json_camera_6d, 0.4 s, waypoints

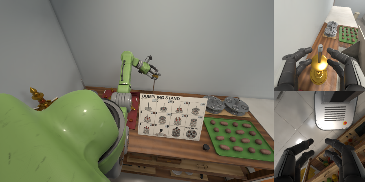R 237 702 477, 0 74 67, -64 -51 57, 29, tips 18 -23 147, 18 23 146, -18 23 146, -18 -23 147. L 145 -126 803, 81 33 49, 17 66 -73, 38, tips 18 27 147, 18 -27 146, -18 -29 147, -18 30 147. Base. Head 50 42. Camera 1546, 0 -74 -67
{"right": {"position": [0.237, 0.702, 0.477], "rotation": [-0.765, 0.430, -0.479, -0.644, -0.513, 0.568], "gripper": 0.029, "thumb": [0.018, -0.023, 0.147], "index": [0.018, 0.023, 0.146], "middle": [-0.018, 0.023, 0.146], "ring": [-0.018, -0.023, 0.147]}, "left": {"position": [0.145, -0.126, 0.803], "rotation": [0.562, -0.676, -0.477, 0.172, 0.660, -0.732], "gripper": 0.038, "thumb": [0.018, 0.027, 0.147], "index": [0.018, -0.027, 0.146], "middle": [-0.018, -0.029, 0.147], "ring": [-0.018, 0.030, 0.147]}, "base": [0.000, 0.000, 0.000], "head": [0.871, 0.733]}

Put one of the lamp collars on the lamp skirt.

{"right": {"position": [0.238, 0.702, 0.478], "rotation": [-0.765, 0.431, -0.478, -0.644, -0.514, 0.567], "gripper": 0.029, "thumb": [0.018, -0.023, 0.147], "index": [0.018, 0.023, 0.146], "middle": [-0.018, 0.023, 0.146], "ring": [-0.018, -0.023, 0.147]}, "left": {"position": [0.145, -0.052, 0.871], "rotation": [0.561, -0.676, -0.478, 0.173, 0.660, -0.731], "gripper": 0.038, "thumb": [0.018, 0.027, 0.147], "index": [0.018, -0.027, 0.146], "middle": [-0.018, 0.008, 0.132], "ring": [-0.018, -0.008, 0.131]}, "base": [0.000, 0.000, 0.000], "head": [0.871, 0.733]}
